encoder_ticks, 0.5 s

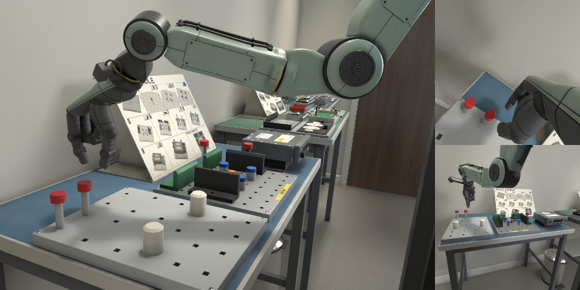R joints 24 23 79 -19 -71 31, 654 -312 954, -1 0 -100, 58 -81 0, 19, tips 19 29 148, 20 83 150, 8 52 90, -13 48 80. Torso joints 789. Base. Camera 737 384 1157, -44 -87 -24, -90 44 5
2326,2314,2951,1831,1240,2400,19,19,29,148,20,83,150,8,52,90,-13,48,80,789,0,0,2048

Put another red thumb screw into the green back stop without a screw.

2316,2324,2910,1852,1290,2375,19,19,29,148,20,82,150,8,52,90,-13,48,80,789,0,0,2048
